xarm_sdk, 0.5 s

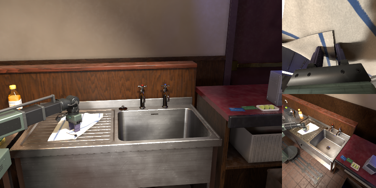R 493 -379 296, 0 1 -100, 69 72 0, 37. Base. Camera -963 -677 966, 95 -8 -30, -9 -100 -1
arm.set_servo_cartesian([493.2, -378.5, 296.2, 179.9, -0.4, 136.4])
arm.set_gripper_position(338)
base.move(0.0, 0.0, 0.0)

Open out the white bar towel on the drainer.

arm.set_servo_cartesian([486.0, -386.8, 296.2, 180.0, -0.4, 135.9])
arm.set_gripper_position(157)
